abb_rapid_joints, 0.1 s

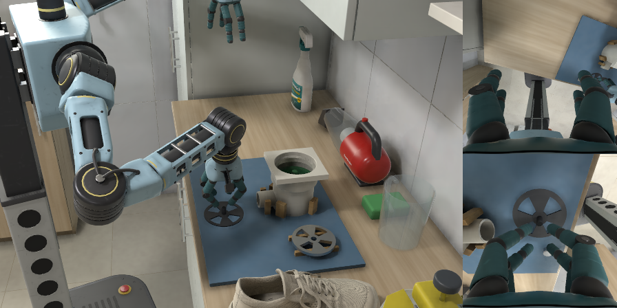R joints -34 60 28 128 -105 91 37, 327 -353 56, 5 20 -98, -96 27 0, 21, tips 19 -19 131, 19 19 131, -19 19 131, -19 -19 131. L joints 109 1 -77 58 -80 111 -29, 493 -22 346, 0 0 -100, 0 -100 0, 112, tips 19 66 131, 19 -66 131, -19 -66 131, -19 66 131. Torso joints 753. Camera -80 -1257 790, 37 77 -53, 90 -43 0
T_ROB_R: MoveAbsJ [-33.8,60.4,27.8,128.3,-105.4,90.6,37.4], vmax, fine, tool0;
T_ROB_R: g_MoveTo 20.9;
T_ROB_R: Set_thumb [18.6,-18.5,131.1];
T_ROB_R: Set_index [18.6,18.6,131.1];
T_ROB_R: Set_middle [-18.6,18.9,131.1];
T_ROB_R: Set_ring [-18.6,-18.9,131.1];
T_ROB_L: MoveAbsJ [108.8,0.8,-77.1,57.6,-80.4,110.8,-29.3], vmax, fine, tool0;
T_ROB_L: g_MoveTo 111.7;
T_ROB_L: Set_thumb [18.6,66.1,131.0];
T_ROB_L: Set_index [18.6,-66.1,131.0];
T_ROB_L: Set_middle [-18.6,-66.1,131.0];
T_ROB_L: Set_ring [-18.6,66.1,131.0];
Set_torso [752.7];

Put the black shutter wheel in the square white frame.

T_ROB_R: MoveAbsJ [-34.1,60.2,25.9,127.4,-106.9,88.7,36.7], vmax, fine, tool0;
T_ROB_R: g_MoveTo 21.6;
T_ROB_R: Set_thumb [18.6,-18.8,131.2];
T_ROB_R: Set_index [18.6,19.2,131.5];
T_ROB_R: Set_middle [-18.6,19.5,131.4];
T_ROB_R: Set_ring [-18.6,-18.7,131.4];
